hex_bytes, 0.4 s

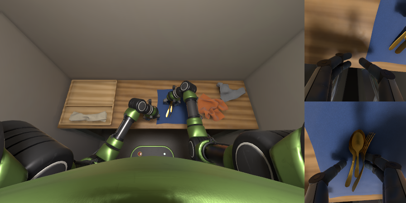R 142 896 384, 0 100 0, 100 0 -1, 41, tips 0 -29 145, 12 29 146, -12 29 146. L -7 860 263, 0 100 0, 100 0 0, 17, tips 0 17 145, 12 -17 146, -12 -16 146. Base. Head 0 66. Camera 918, 0 91 41, 100 0 0

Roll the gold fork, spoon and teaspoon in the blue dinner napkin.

8017F07FA800800800B528007F98078007EA80B800800808800800800800800800DC3800800800800800800800800800800800800800800
